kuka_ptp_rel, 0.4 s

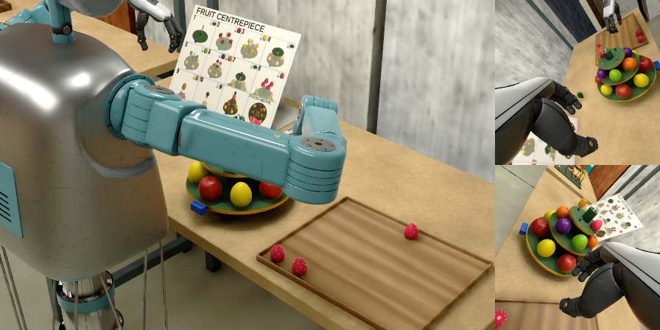R joints 71 78 -80 121 93 -47 -22, 387 -265 1038, 0 0 -100, 51 86 0, 42, tips 15 18 124, 22 75 125, 4 76 125. L joints 65 54 -36 107 90 -87 -13, 458 238 1185, 0 0 -100, -53 85 0, 55, tips 15 -12 124, 21 -81 125, 4 -82 125. Torso joints 403. Base. Camera -697 -1176 1897, 62 60 -51, 69 -73 -2

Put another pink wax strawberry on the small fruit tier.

R: PTP_REL {A1 -7.14, A2 8.60, A3 -2.22, A4 -3.10, A5 15.22, A6 1.39, A7 -31.38}
R: GRIP(42.2)
L: GRIP(55.4)
